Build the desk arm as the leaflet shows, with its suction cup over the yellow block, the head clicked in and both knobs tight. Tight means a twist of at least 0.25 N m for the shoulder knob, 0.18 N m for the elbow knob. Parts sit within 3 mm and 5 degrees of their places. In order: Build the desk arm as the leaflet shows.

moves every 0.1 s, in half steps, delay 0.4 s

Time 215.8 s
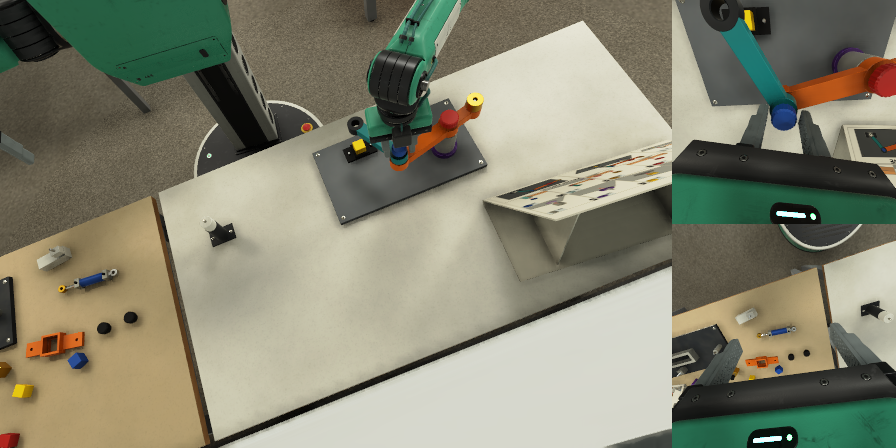C569 R325647337500600500597500523110e240624357 L505688355502600499599498513036e538651441

hold
L500498503500500500497
hold
hold
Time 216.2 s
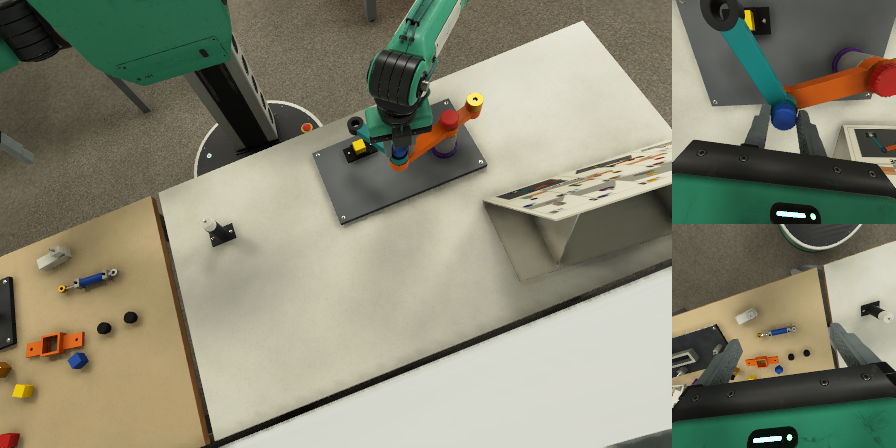C569 R325647337500600500597500523110e240624357 L505688355502600499599498513030e538651441

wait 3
L499498501
hold
hold
L500498503500518500500
L500498503500550500500
L500498503500574497500
L499498501500582497500
L499498501501582499500
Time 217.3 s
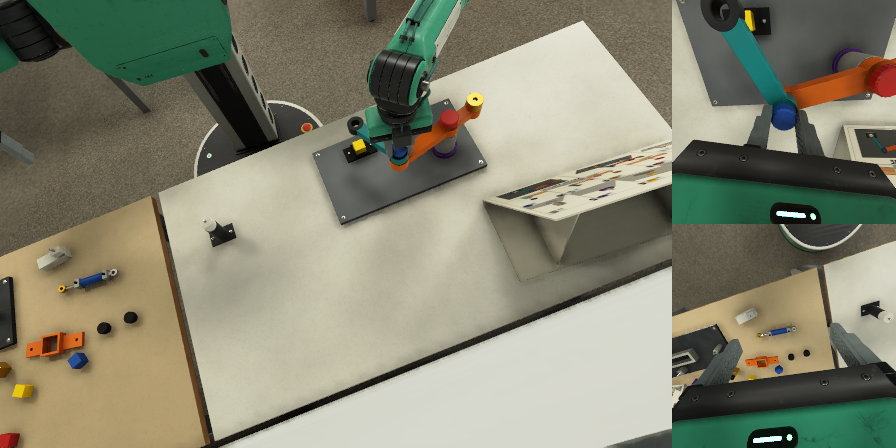C569 R325647337500600500597500523110e240624357 L505688355501600499600499509029e538651441

L499498501501582499500
L499498501501582499500
L499498501500582500500
L499498501500584500500
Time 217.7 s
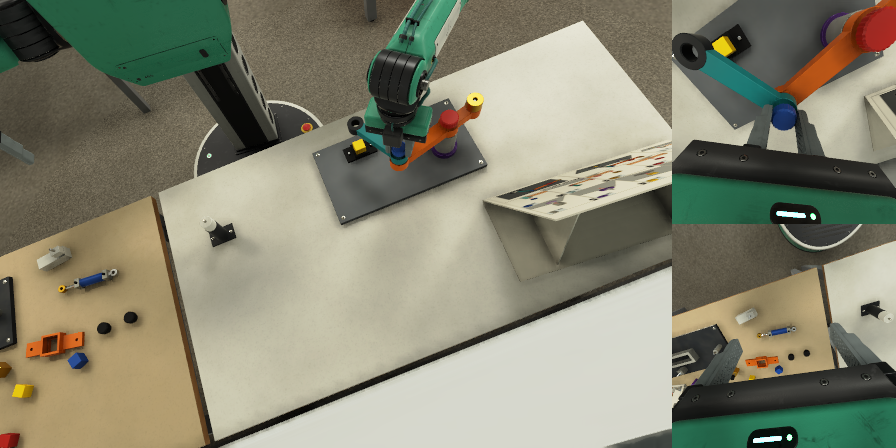C569 R325647337500600500597500523110e240624357 L505688355501600499589498455029e538651441

L499498501499584499500
L499498501500582497500
L499498501500582497500
L499498501500582500500
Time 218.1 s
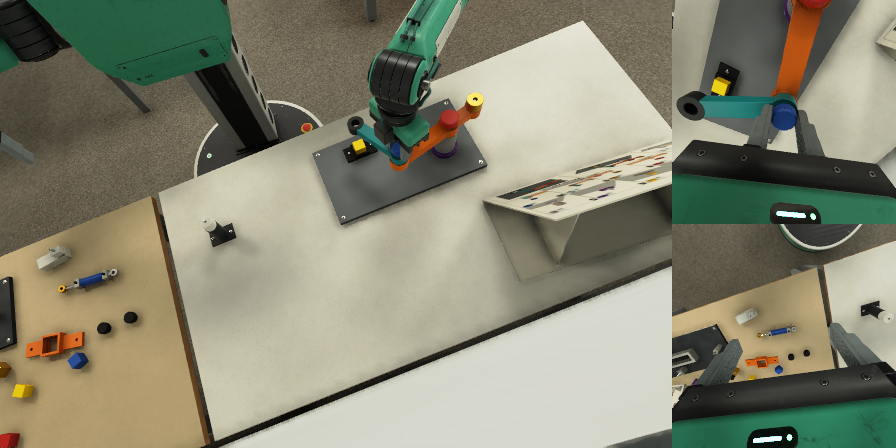C569 R325647337500600500597500523110e240624357 L505688355500600499548499412029e537652441

L499498501500582500500
L499498501500582500500
L499498501499582499500
L499498501500582497500
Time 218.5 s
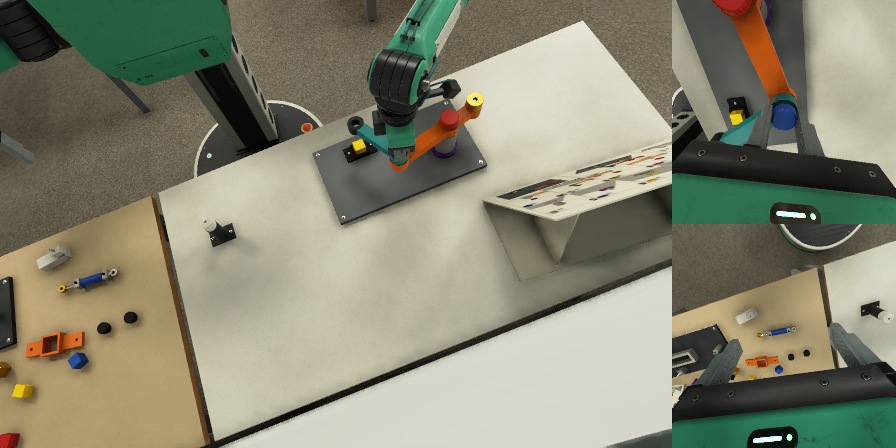C569 R325647337500600500597500523110e240624357 L505688355500600499490499400029e537652441

L499498501501582499500
L499498501500582500500
L499498501500582500500
L499498501500582500500
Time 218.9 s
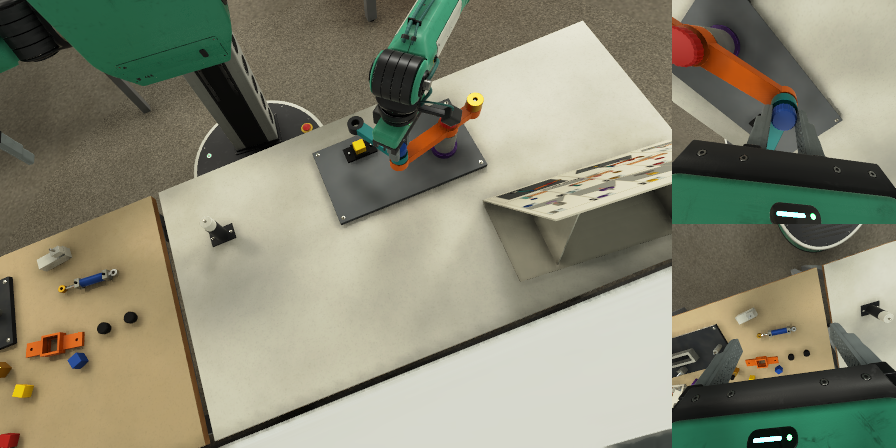C569 R325647337500600500597500523110e240624357 L505688355500600499442499419029e537652441

L499498501500564500500
L499498501500532500500
hold
hold
